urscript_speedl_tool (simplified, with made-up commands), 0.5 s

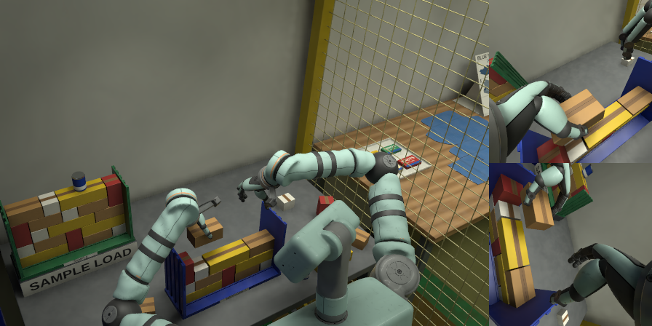R 80 913 1104, 18 96 23, -87 5 50, 63, tips 12 1 105, 18 77 105, 3 77 105. L -58 960 1033, 48 87 7, 46 -18 -87, 46, tips 12 -9 105, 18 -67 106, 3 -68 105. Base. Camera 1188, 3 58 82, 100 -5 0

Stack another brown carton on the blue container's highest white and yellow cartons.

right: speedl(in_tool([0.001, 0.001, 0.000, 0.00, 0.00, 0.00]), a=5)
right: rq_move(55)
right: set_thumb([0.000, 0.000, 0.000])
right: set_index([0.000, 0.000, 0.000])
right: set_middle([0.000, 0.000, 0.000])
left: speedl(in_tool([-0.051, 0.021, 0.090, -0.02, 0.00, 0.03]), a=5)
left: rq_move(156)
left: set_thumb([0.002, 0.001, 0.000])
left: set_index([0.000, 0.000, 0.000])
left: set_middle([0.000, 0.000, 0.000])
set_base([0.000, 0.000, 0.000])
